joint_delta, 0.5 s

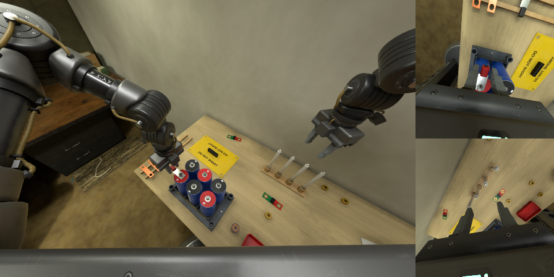R joints 133 55 -124 129 -77 19 58, 406 -371 298, 0 0 -100, -98 -18 0, 54. L joints 111 15 -123 127 -56 1 -113, 404 138 174, 0 1 -100, 77 -64 0, 27. Torso joints 805. Base. Camera 128 -1 677, 65 -1 -76, -1 -100 0

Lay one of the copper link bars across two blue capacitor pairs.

R500498500500500500501500 L538537518501482550647500 B500500500
